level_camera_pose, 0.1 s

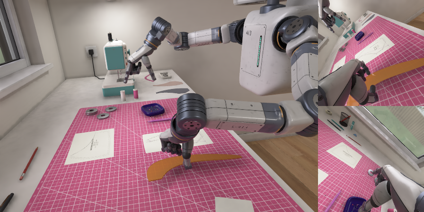R -93 215 839, 0 100 0, -99 0 -14, 72, tips 15 -12 123, 16 105 124, 6 44 75, -10 40 66, -22 39 60. L 42 367 488, 0 100 0, 25 0 -97, 20, tips 17 -22 107, 17 -70 108, 6 -44 67, -10 -40 59, -21 -40 53. Camera 391, -2 37 93, 100 6 0
R477554460500600500401500486072t500500500i500500500m500500500r500500500l500500500 L511592372500600500525500403020t500500500i500500500m500500500r500500500l500500500

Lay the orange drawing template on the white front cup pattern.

R477554460500600500401500485072 L510591372500600500525500403005t500493498i501508497m501500497r500499498l500500498
